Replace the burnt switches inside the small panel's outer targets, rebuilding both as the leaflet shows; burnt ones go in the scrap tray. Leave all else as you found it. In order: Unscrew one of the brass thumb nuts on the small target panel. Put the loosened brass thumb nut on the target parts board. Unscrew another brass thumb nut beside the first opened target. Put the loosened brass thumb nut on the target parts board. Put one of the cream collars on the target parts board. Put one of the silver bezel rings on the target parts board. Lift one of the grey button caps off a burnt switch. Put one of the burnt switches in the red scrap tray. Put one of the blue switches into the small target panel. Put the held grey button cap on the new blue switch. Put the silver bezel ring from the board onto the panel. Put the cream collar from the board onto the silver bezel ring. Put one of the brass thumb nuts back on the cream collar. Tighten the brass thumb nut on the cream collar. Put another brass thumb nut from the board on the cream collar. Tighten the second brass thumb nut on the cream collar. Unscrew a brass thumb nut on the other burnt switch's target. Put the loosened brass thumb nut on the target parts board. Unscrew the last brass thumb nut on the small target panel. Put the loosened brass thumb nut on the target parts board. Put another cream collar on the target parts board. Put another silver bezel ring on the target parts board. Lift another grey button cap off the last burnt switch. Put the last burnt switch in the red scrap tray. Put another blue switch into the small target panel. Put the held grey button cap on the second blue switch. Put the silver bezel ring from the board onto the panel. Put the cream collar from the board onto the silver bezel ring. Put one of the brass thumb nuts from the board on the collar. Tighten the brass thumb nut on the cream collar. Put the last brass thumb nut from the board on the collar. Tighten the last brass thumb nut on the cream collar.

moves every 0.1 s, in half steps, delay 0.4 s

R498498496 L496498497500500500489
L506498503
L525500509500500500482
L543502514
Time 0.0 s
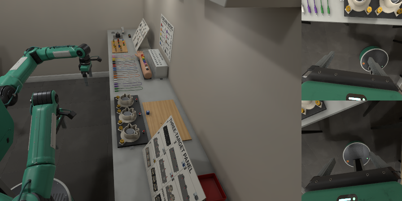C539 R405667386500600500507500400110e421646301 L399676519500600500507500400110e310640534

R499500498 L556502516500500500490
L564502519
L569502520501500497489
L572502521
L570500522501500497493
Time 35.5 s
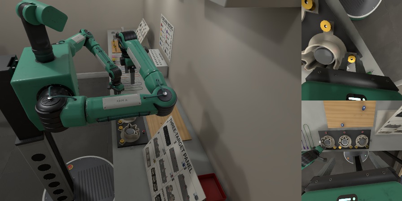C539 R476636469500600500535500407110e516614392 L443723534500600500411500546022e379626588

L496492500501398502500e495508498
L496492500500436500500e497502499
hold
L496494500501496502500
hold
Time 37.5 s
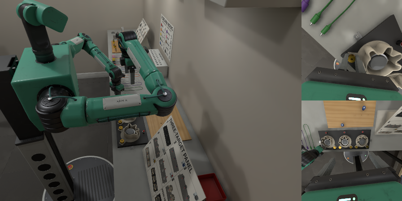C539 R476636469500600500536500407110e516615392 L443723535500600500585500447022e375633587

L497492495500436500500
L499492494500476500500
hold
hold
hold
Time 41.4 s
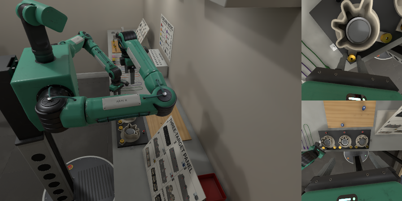C539 R476636469500600500536500407110e516615392 L443723534500600500439500421032e377629588

L498498496502610499500e513488500
L498498496500610500500e512486501
L499498498500610500500e512488501
L499498498500610500500e510488502
L499498498500610500500e509492500
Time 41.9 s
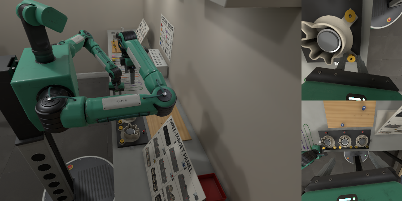C539 R476636469500600500536500407110e516614392 L443723534500600500400500509032e379627588

L499498498500610500500e509490500
L497498499500610500500e511490499
L497498499500610500500e512486501
L499498498500602500500e512488501
L499496498500564500500
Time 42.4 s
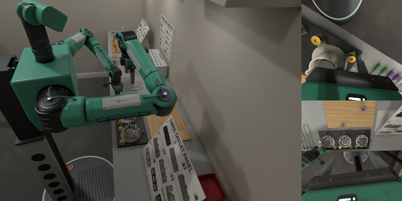C539 R476636469500600500536500407110e516614392 L443723534500600500456500590032e381624588

L498496496
hold
hold
L499498498500500500468
hold
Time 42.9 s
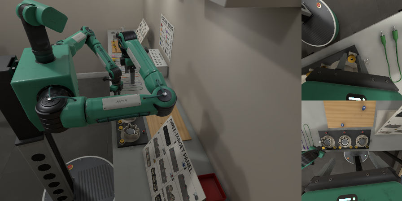C539 R476636469500600500535500407110e516614392 L443723534500600500542500591032e383621588

hold
hold
hold
hold
L498494496500484500500
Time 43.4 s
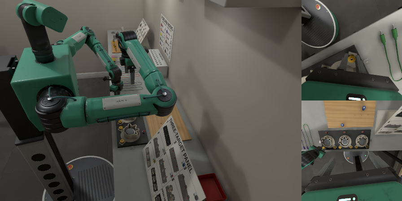C539 R476636469500600500536500407110e516614392 L443723535500600500543500590023e383621588

L500492496500464500500
L500490496500434500500
L501490497500408500500
L499490498502396499500e493508499
L499490498502392499500e496504500
L499490498502392499500e496504500
L499490498502392499500e491510500
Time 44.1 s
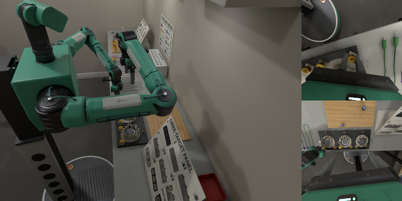C539 R476636469500600500535500407110e516614392 L443723534500600500517500598023e382622588

L497490499500392500500e493508499
L497490499500392500500e493506499
L497490499500392500500e493508499
L497490499500400500500e496506497
L497490499501436502500
